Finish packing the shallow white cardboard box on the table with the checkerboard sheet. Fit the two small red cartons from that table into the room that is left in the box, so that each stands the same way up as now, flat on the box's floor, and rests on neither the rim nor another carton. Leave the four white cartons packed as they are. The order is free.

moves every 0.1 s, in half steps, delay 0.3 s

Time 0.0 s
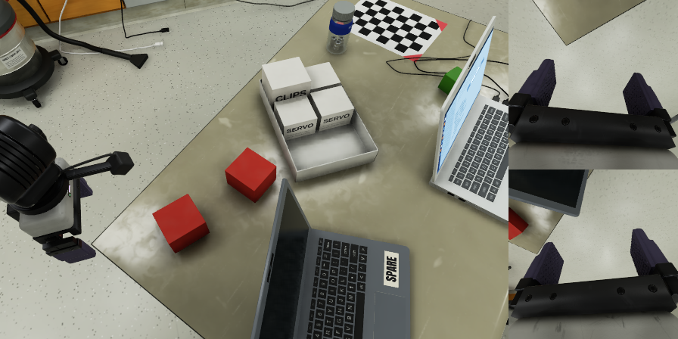C559 R493608243500600500527500404094e498593168 L430625302499600500527500404094e358604330

hold
B500502497
B500507490
B500515481
B500523470
B499531460
B498539451
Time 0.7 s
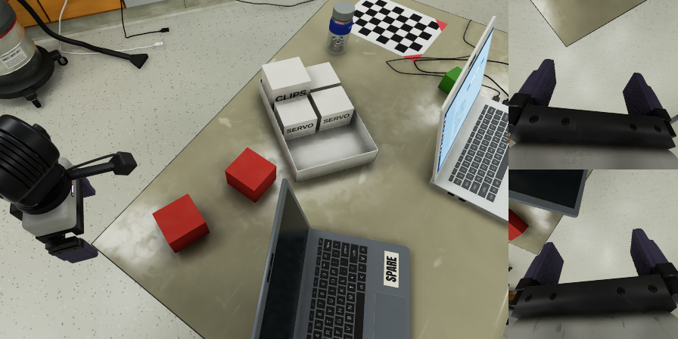C559 R493608242500600500525500403094e497593168 L432625303499600499526500403094e359604331

B496546443
B494552436
B491557429
B487562424
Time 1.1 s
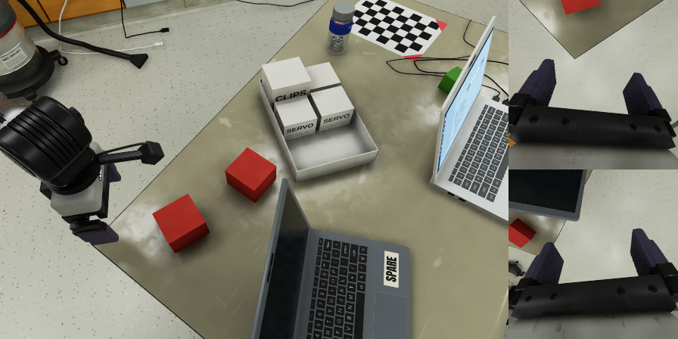C559 R494608243500600500514500401094e490593168 L440625310499600500514500401094e370604346

B482566419
B478568417
B473568415
B469566415
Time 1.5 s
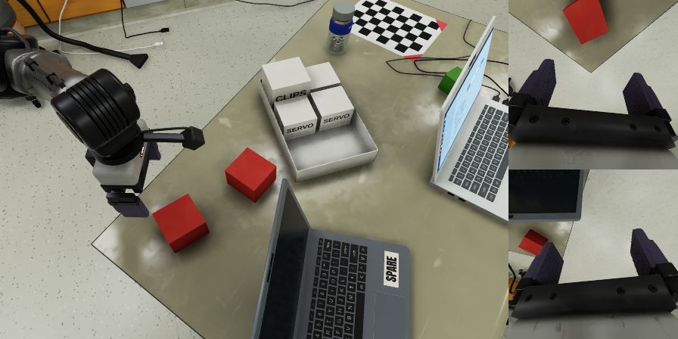C559 R492608244500600500493500400094e473593171 L453625321499600500493500400094e391604369

B465564415
B463560418
B461555420
B460549425
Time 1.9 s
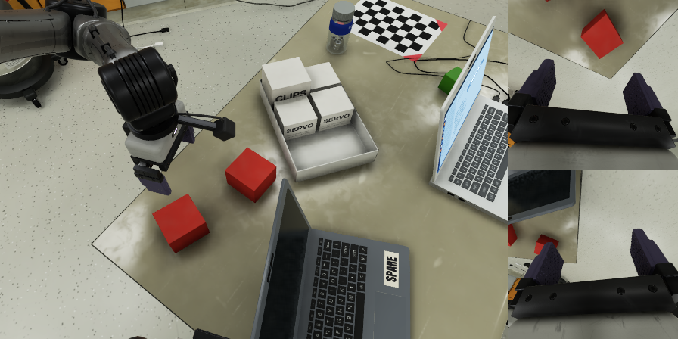C559 R482608246500600500469500405094e448593179 L463625330499600500469500405094e416604391

B461542431
B464536438
B467530445
B471524453
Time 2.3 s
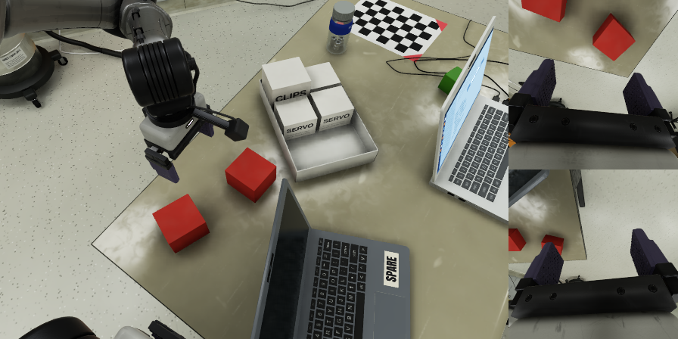C559 R468608248500600500448500414094e419593192 L468625335499600501449500414094e437604405

B477518463
B483512473
B489507483
B495503492
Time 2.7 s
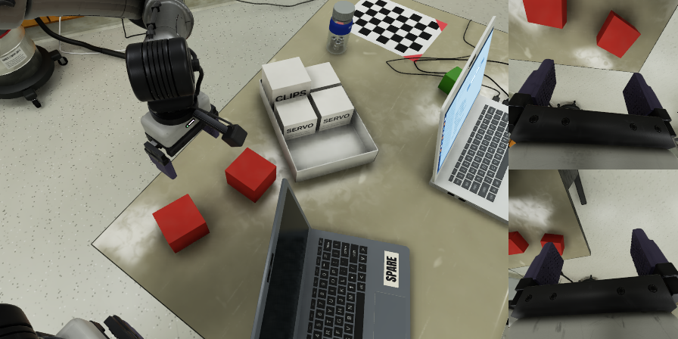C559 R455608250500600500436500423094e398593203 L469625336499600501436500423094e449604410

hold
hold
hold
hold
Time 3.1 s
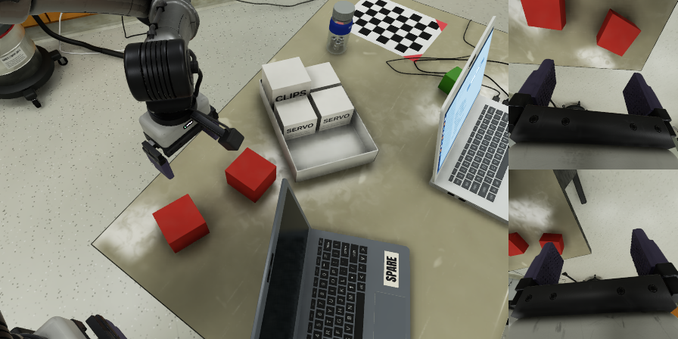C559 R451608251500600500433500426094e390593207 L468625335499600501433500426094e454604411

hold
L516520512e502472522
L537542523500498500500e502442540
L556562539500496500500e496440544
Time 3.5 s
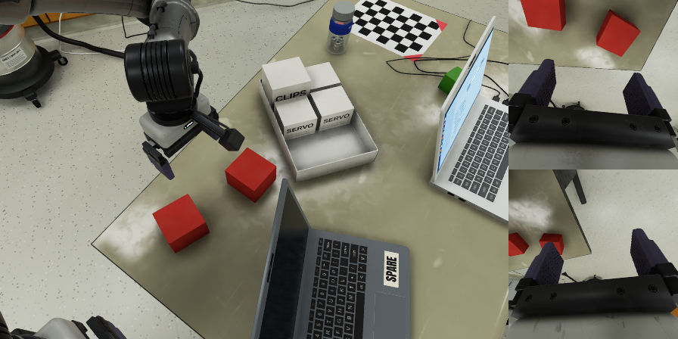C559 R451608250500600500433500426094e390593207 L469625335499600501433500426094e453604411

L565572544
L566580546500496500500
L561584546
L560586543499496497500
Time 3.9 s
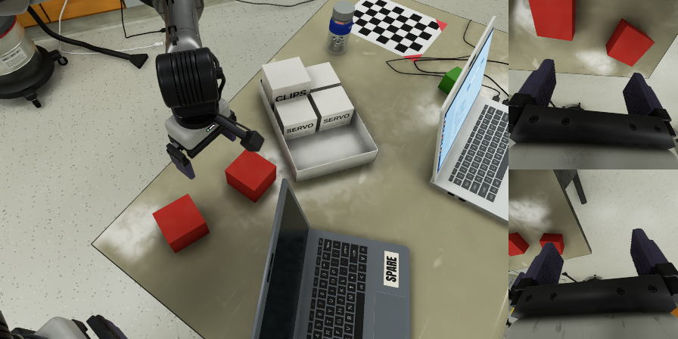C559 R451608251500600500433500426094e390593207 L477635341499600501434500425094e453595417

L555586536499496497500
L536576525
L519558515500498500500
L508532507
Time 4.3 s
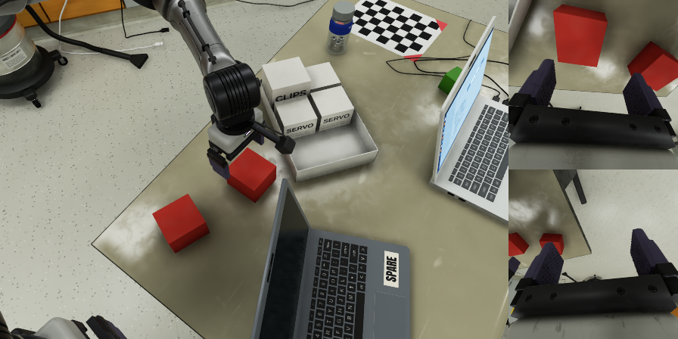C559 R451608251500600500433500426094e390593207 L490652350499600501436500423094e449596420

L502512501
hold
hold
hold
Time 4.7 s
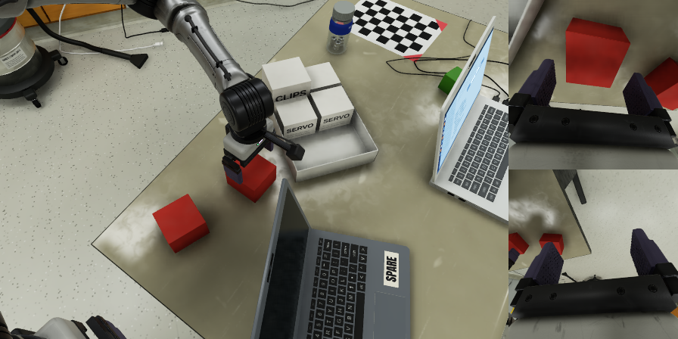C559 R451608250500600500433500426094e390593207 L494662353499600501437500422094e447600418

hold
L500516500
L499532502
L498538503
L498534503
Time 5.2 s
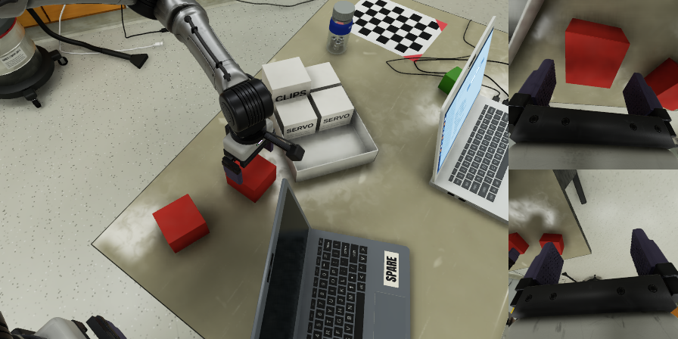C559 R451608250500600500433500426094e390593207 L493662353499600501437500422094e447600418

L501530503
L499526502
L500516500
hold
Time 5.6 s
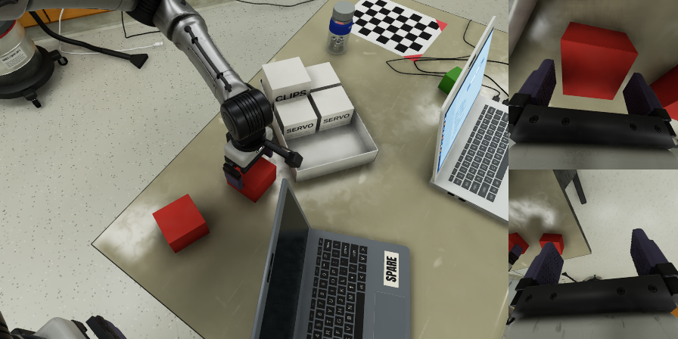C559 R451608250500600500433500426094e390593207 L493670353499600501437500422094e446603417

hold
L500498500500500500474
hold
hold
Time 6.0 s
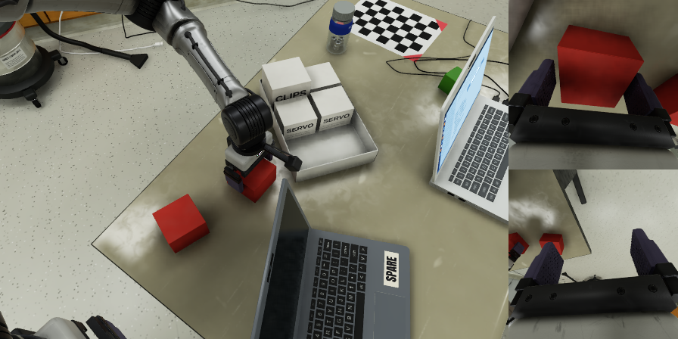C559 R451608250500600500433500426094e390593207 L493673354499600501437500422094e445605416

hold
hold
hold
L500498500
L500478500
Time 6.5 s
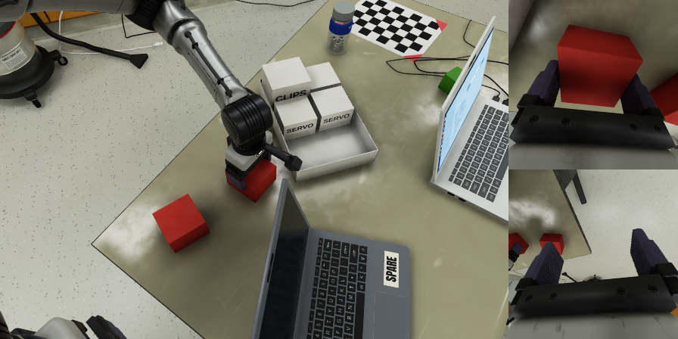C559 R451608250500600500433500426094e390593207 L493672353499600501437500422080e445605416

L500454500
L502434501
L499426502
L497432501
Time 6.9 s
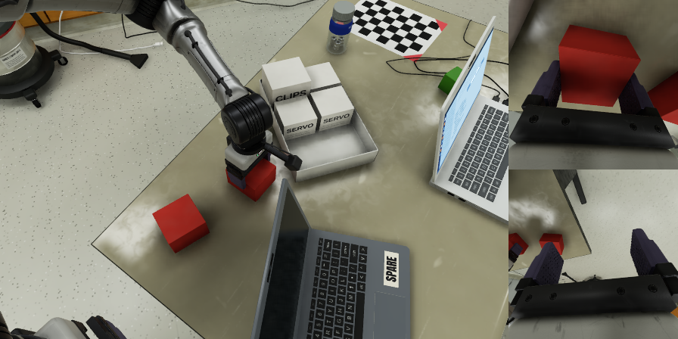C559 R451608250500600500433500426094e390593207 L493671353499600501437500422076e446604416

L498444499
L500468500
hold
hold
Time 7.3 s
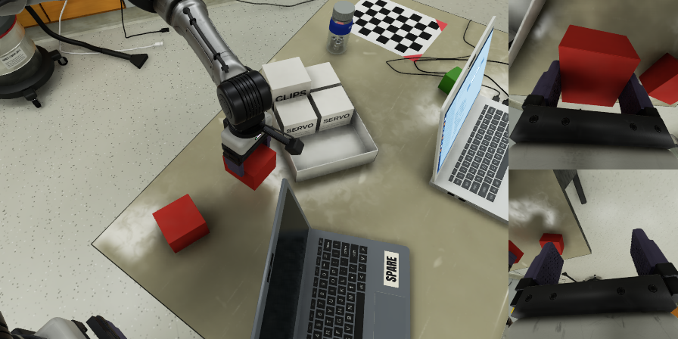C559 R451608250500600500433500426094e390593207 L493657354499600501437500422076e448597420

hold
L511500504500490500500
L525500509501480498500
L537500516501472498500
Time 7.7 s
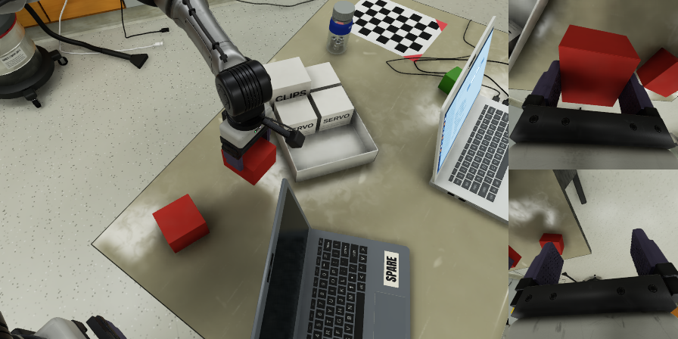C559 R451608250500600500433500426094e390593207 L493653354499600501437500422076e448595421

L544500520500468500500
L547498522500464500500
L550498521500462500500
L550500521501462498500
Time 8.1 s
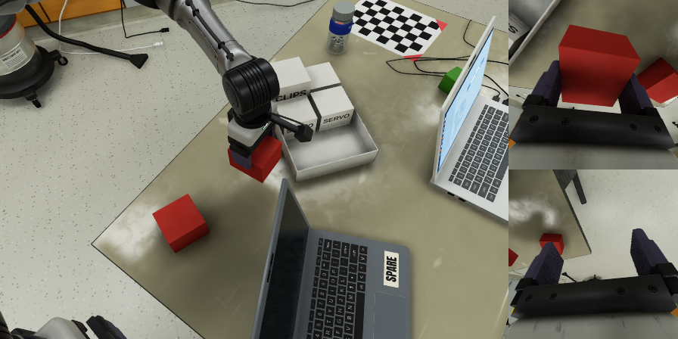C559 R451608250500600500433500426094e390593207 L497653355500600501447501415076e449596420

L550502521500462500500
L547498522500462500500
L550496521500462500500
L548496520501462498500
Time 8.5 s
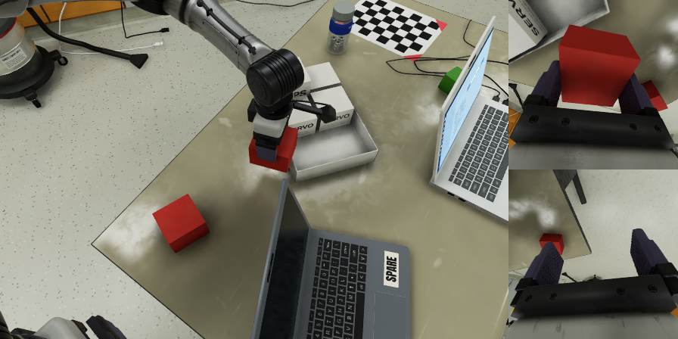C559 R451608250500600500433500426094e390593207 L507653360499600501471500404076e450599418

L547496522501462498500
L544498523501464498500
L542500524500466500500
L536500518500472500500
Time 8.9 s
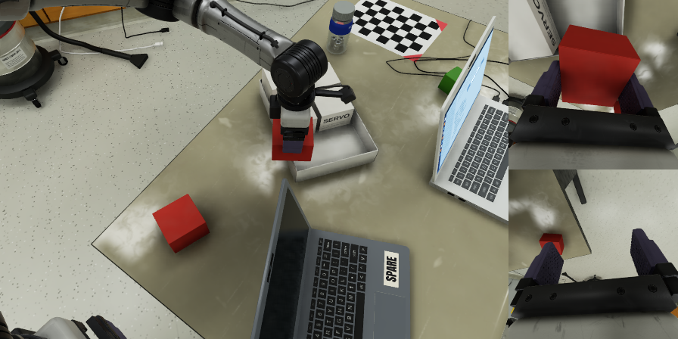C559 R451608250500600500433500426094e390593207 L517653364499600500498500400076e453600414

L528500511500478500500
L517500507
hold
hold
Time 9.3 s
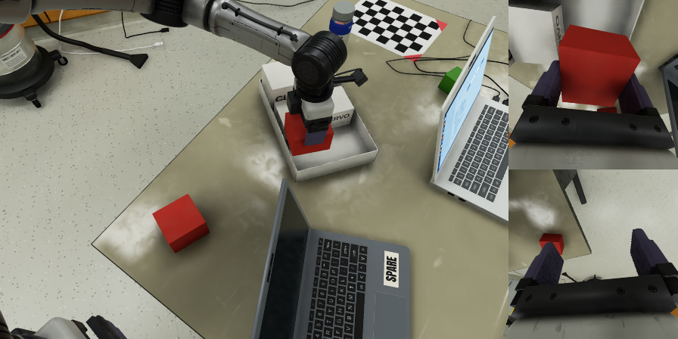C559 R451608250500600500433500426094e390593207 L526653369499600500522500402076e456602411

hold
L498516499498498499500
L496536500
L494552499
